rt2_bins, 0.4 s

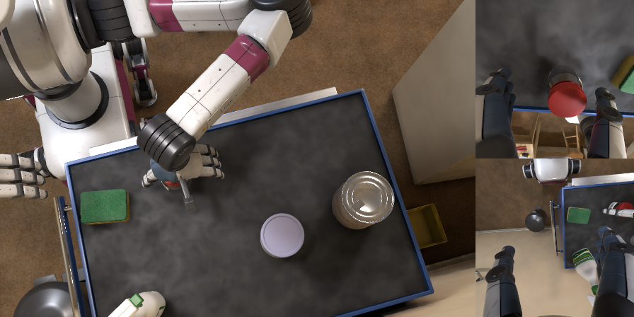R 460 3 1256, 0 0 -100, 0 100 0, 126, tips 0 -75 145, 23 74 147, 0 74 147, -23 74 147. L 452 285 1019, 0 0 -100, 0 -100 0, 126, tips 0 76 145, 23 -74 146, 0 -74 147, -23 -74 147. Camera 691 338 2023, -23 6 -97, 26 97 0

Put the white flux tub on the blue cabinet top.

0 128 128 128 128 128 128 0 128 128 128 128 128 128 128 128 128 128 128 128 130 131 172 128 128 128 0 128 127 128 128 128 128 128 128 128 128 128 128
